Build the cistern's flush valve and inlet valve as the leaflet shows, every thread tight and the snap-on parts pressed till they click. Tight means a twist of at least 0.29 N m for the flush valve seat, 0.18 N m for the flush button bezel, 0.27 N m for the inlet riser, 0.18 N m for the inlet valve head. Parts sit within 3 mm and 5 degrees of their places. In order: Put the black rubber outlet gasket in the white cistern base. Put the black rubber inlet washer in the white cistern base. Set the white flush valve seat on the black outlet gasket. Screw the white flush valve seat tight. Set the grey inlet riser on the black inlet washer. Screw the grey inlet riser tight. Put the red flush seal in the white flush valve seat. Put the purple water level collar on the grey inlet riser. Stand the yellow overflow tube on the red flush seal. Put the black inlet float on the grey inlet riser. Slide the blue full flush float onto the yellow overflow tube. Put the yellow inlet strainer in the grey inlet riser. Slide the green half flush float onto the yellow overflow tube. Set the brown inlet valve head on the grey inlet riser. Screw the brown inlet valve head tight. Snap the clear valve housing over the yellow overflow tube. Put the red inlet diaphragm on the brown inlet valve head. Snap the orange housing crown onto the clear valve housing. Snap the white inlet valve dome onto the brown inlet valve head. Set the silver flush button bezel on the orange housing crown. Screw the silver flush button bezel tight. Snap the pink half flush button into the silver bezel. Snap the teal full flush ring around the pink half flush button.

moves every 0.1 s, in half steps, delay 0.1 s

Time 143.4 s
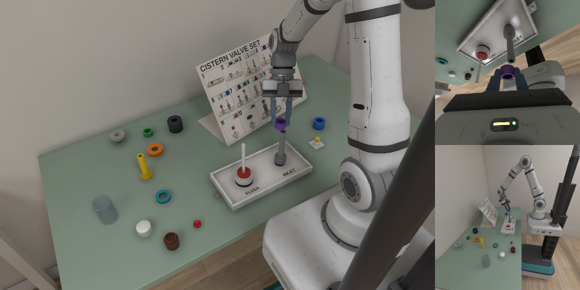C546 R541663422496587451600501494029e562546390

hold
hold
hold
hold
R502500501
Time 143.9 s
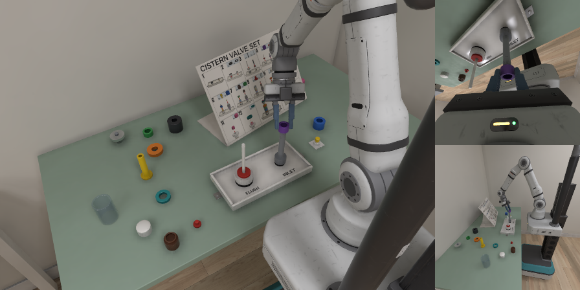C546 R542666422499587451600500498029e561547392

R502502501502500501500
R500506500
R500510500
R500514500
R500510500
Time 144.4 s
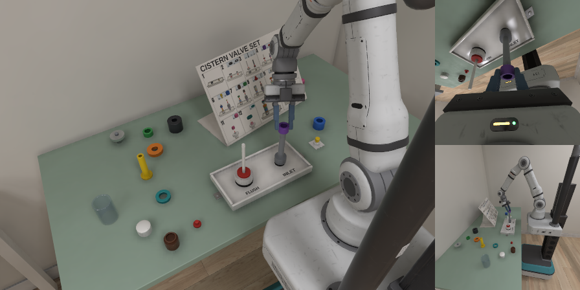C546 R542667422498587452600501498029e561547392

hold
hold
hold
R500524500
R500548500
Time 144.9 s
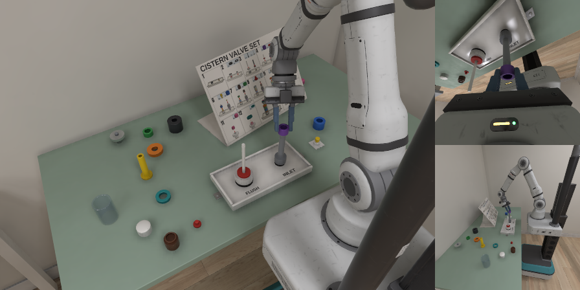C546 R542668422498588452600501498029e561548393

R499574502
R499584502
R500586500
R501578498
R501556498
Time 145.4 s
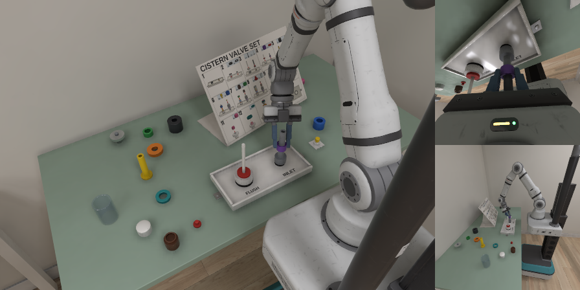C546 R542688422499587451600500498029e557556406

R500534500
R500514500
hold
hold
R500500500
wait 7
R500500500500500500515
R500500500500500500514
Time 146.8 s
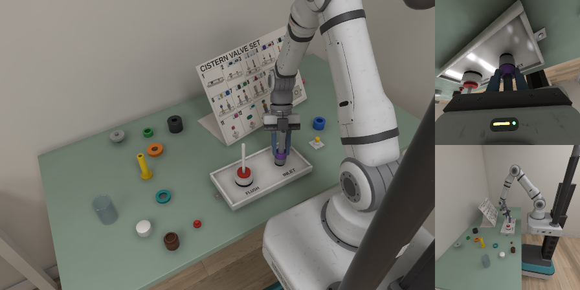C546 R542694422498587451600501498029e555561411

hold
hold
hold
hold
R500478500
R500452500
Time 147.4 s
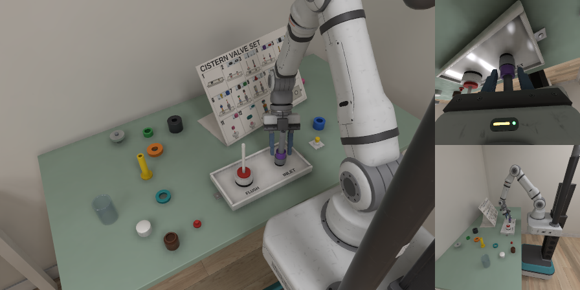C546 R542694422499587451600500498043e555561411

R500422500
R500402500
R499390502
R496392501501498498500
R471412499504490499500
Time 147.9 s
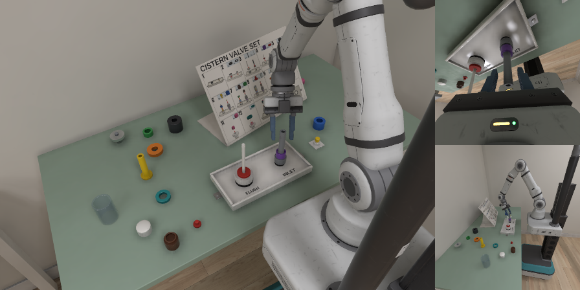C546 R542674422498588452600501498043e560550397

R442436498511484499492
R413466498515480500500
R399488495515480500500
R390504495514480502500
R388512496513480504500
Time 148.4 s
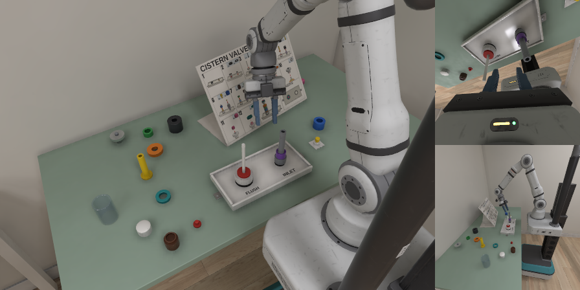C546 R527660422505592461599499511035e556545385

R386516495513482504500
R385516497513484504500
R385518497511484504500
R387518498513482506500
R387518498513482506500
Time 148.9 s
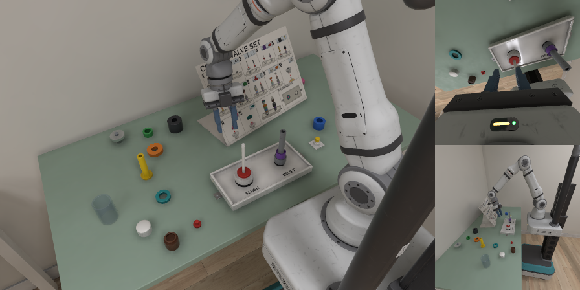C546 R498664421509596472596499527035e541550385

R388516496513484506500
R385518497513484506500
R384518497513482506500
R384516497513482506500
R385516497512482508500
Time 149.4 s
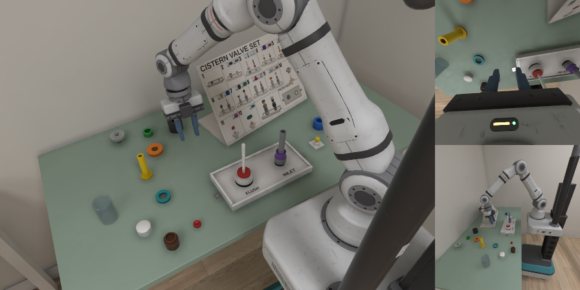C546 R469668420508598485591499542035e525558385

R387520498512482508500
R387524498512482508500
R392532497512482508500
R402540498512482510500
R431544499510484509500
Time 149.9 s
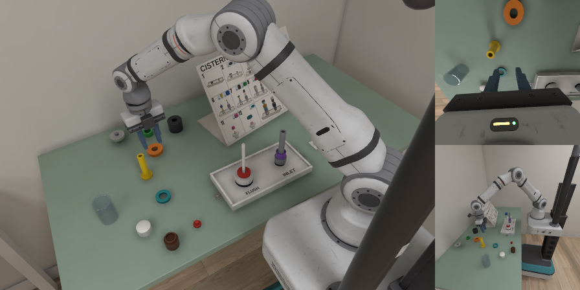C546 R441673419504600496583499556035e509570384

R460542500506488506500
R485526502503494503500
hold
hold
hold
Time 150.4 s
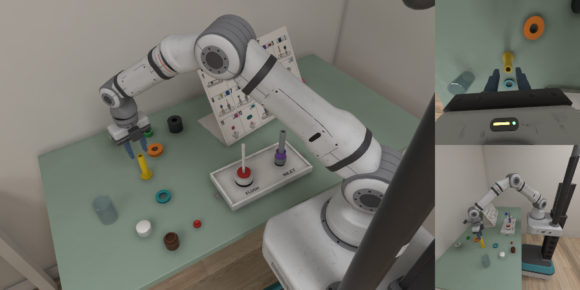C546 R430681419500600501578500563035e502577384

R502516501
R502532501
R502550501
R499556502
R502554501
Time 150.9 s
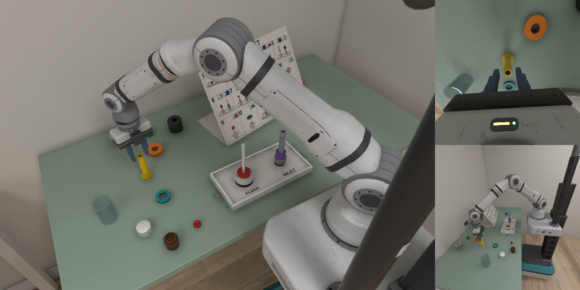C546 R431687419500600501578500563035e501580385

R502538501502500501500
R502520501
hold
hold
R500498500500500500465
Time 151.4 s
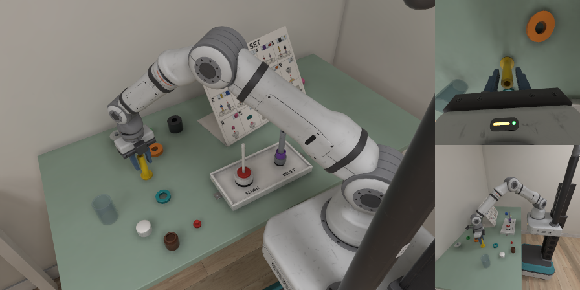C546 R431696419499600502578499563035e498584386

hold
hold
hold
hold
hold
hold
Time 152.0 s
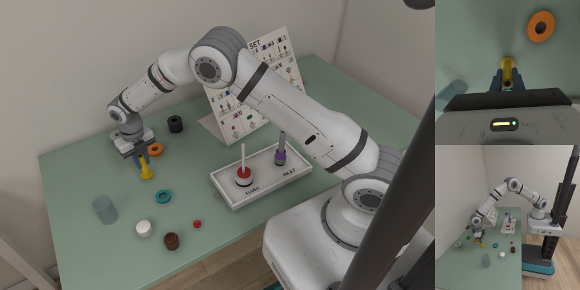C546 R431695419499600502578499563020e498584386

hold
R503478499
R509454499
R531432495
R557426491
R579426487
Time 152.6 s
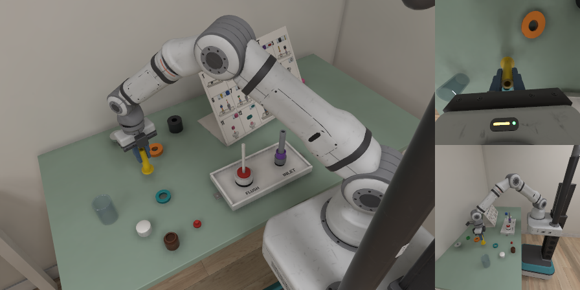C546 R435686419499600502578500563020e502578384

R593432485
R600442483
R602448484
R602448482
R602448482
